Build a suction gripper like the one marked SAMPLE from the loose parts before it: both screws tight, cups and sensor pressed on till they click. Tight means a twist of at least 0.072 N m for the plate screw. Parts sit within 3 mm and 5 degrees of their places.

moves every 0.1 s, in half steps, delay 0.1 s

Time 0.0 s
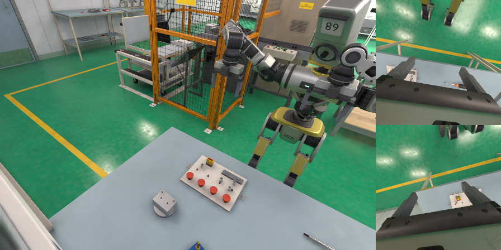C537 R547598444500600500579500439110e558547515 L627591395500600500579500439110e681567359

hold
B503500497
B509500488
B518500475
B528499463
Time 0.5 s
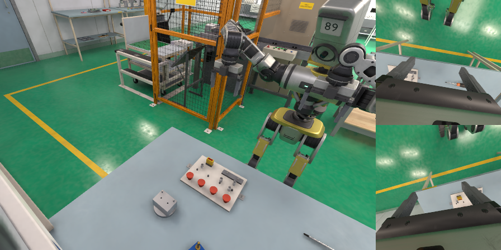C537 R544597446500600500577500436110e557547516 L622591393500600500577500436110e675567355

R497502501 B536498452
B543498443
L497500501 B548497436
B553497430
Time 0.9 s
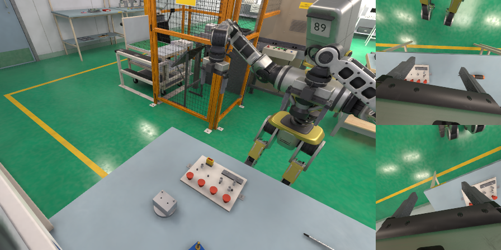C537 R529597454500600500565500424110e554547521 L597591389500600500565500424110e643567342

B555496426
B556496424
R499500502 L499500502 B556496425
B554496428
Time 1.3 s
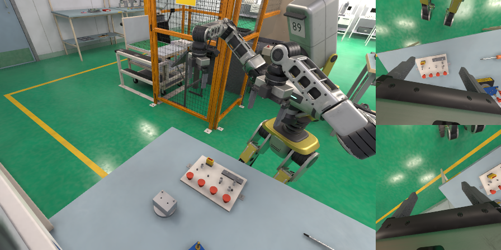C537 R512598468500600500546500411110e552548528 L563591389500600500546500411110e597567334

B551497432
B546497438
B540498446
B532499456
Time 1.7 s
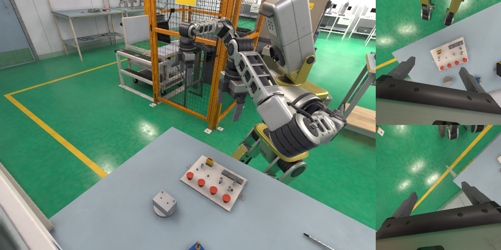C537 R500598483500600500528500404110e551548534 L535591396500600500528500404110e558567335

B524499467
R503498499 B516499479
R501498498 L503500499 B507500491
hold
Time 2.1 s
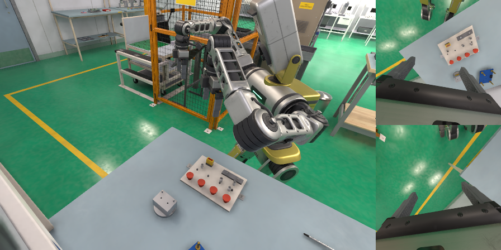C537 R496598489500600500521500402110e551547536 L525591400500600500521500402110e543567337

hold
hold
hold
hold
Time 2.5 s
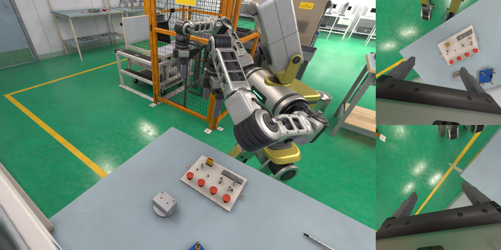C537 R496597489500600500521500402110e551547536 L526591399500600500521500402110e544567337

hold
R500496500 L500496500
R500486500e500486500 L500486500e500486500
R500472500e500470500 L500472500e500470500
R500458500e500460500 L500458500e500458500
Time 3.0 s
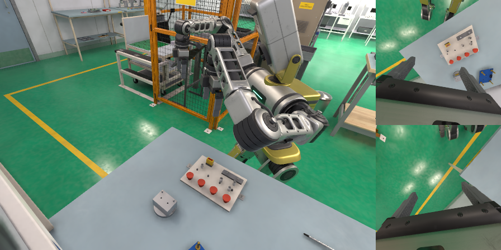C537 R496595488500600500521500402110e551544536 L526589399500600500521500402110e544564337

R500448500e501456498 L500448500e501454503
R500452500e501458498 L500452500e499456502
R500458500e500460500 L500460500e500460500
R500462500e500460500 L500460500e500460500
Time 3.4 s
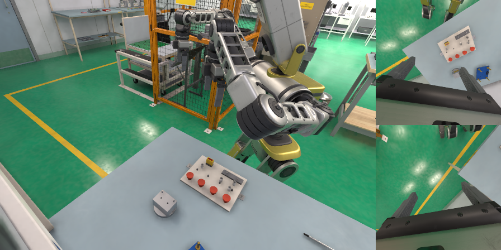C537 R496585489500600500521500402110e551535536 L526579399500600500521500402110e544554337

R500462500e500460500 L500460500e500460500
R500462500e500460500 L500462500e500462500
R500464500e500460500 L500464500e500462500
R500472500e499464502 L500472500e499466497
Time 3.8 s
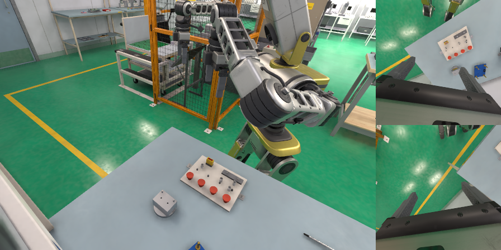C537 R496576489500600500521500402110e551526536 L526570399500600500521500402110e544545337

R500484500e499478504 L500486500e499480497
hold
hold
R500500500
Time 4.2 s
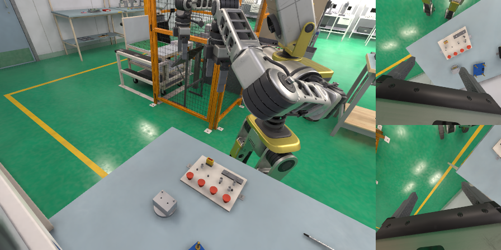C537 R496573489500600500521500402110e551523536 L526567399500600500521500402110e544543337

hold
hold
L500494496500484500500e514478492
L499488487500462500500e530456482
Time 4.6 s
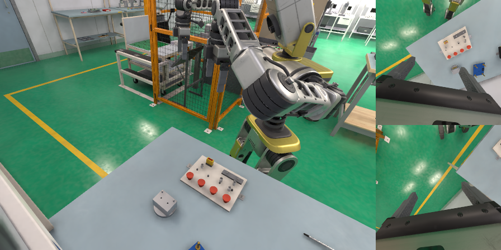C537 R496573489500600500521500402110e551523536 L526567399500600500526500403110e545541336

L493500450500440500500e556452453
L487520410500424500500e581460428
L482530382502418501500e584488420
L482532378502418501500e572516427
